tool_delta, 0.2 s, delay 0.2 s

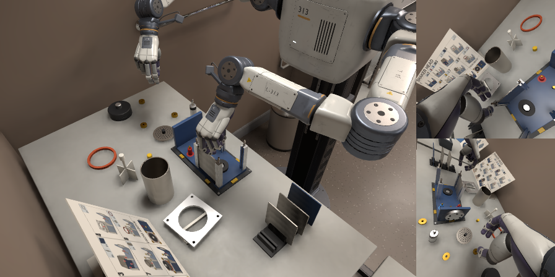R -202 581 880, 0 100 0, -10 0 -100, 28, tips 15 25 124, 23 69 125, 6 68 125, -10 41 66, -21 39 59. L 2 607 568, 20 98 -1, 80 -16 57, 18, tips 15 -30 124, 24 -63 125, 6 -63 125, -10 -40 66, -21 -39 59. Base. Camera 1678, -2 71 70, 100 3 0

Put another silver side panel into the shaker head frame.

R501500500500500500501t500500500i500500500m499501500r500500500l500500500 L389517511502498496499t500500500i500500500m500501500r500500500l500500500
